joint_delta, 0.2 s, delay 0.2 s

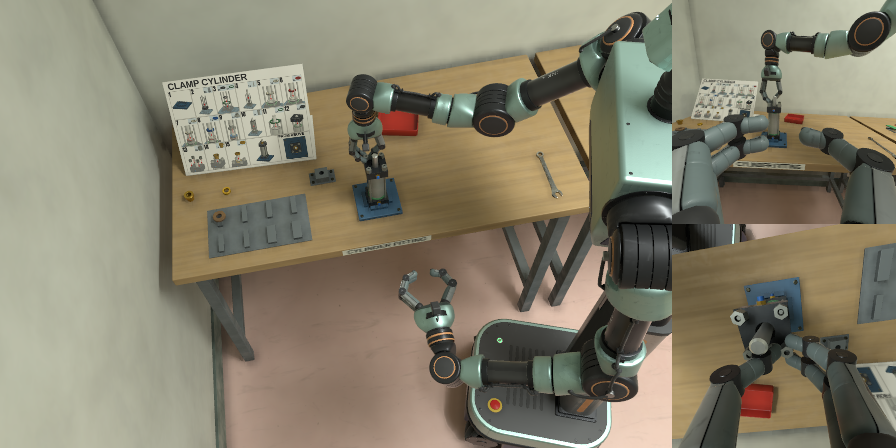R joints 41 2 56 2 -97 -17, 622 -259 1042, 0 0 -100, 96 27 0, 2, tips 0 -11 146, 12 9 147, -12 8 147. L joints -11 11 84 114 -73 -20, 422 95 1080, 37 -92 11, -93 -37 0, 29, tips 0 24 129, 12 -23 131, -12 -23 131. Torso joints 943. Base. Camera 371 761 2317, 19 -52 -84, -97 -21 -9

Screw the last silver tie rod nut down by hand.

R500500500500500498511t500494500i500507500m500507499 L500500500500500500499t500500500i500501500m500500500 B500500500
